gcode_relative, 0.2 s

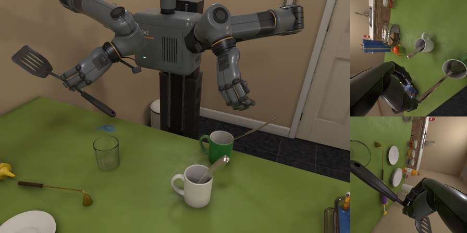R 599 -46 272, 14 -84 -52, 98 19 -5, 4, tips 17 36 124, 24 56 125, 6 58 124, -13 56 121. L 460 436 272, -33 60 -73, -93 -9 34, 45, tips 17 -16 123, 26 -77 124, 6 -78 124, -15 -78 121. Camera 1158 544 628, -78 -35 -53, -42 91 2

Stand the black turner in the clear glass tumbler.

T1 G91 G1 X16.9 Y15.0 Z-0.1 A-5.3 B-0.5 C0.9 S0.0
T2 G91 G1 X-0.1 Y0.0 Z0.0 A0.0 B0.0 C0.0 S45.3
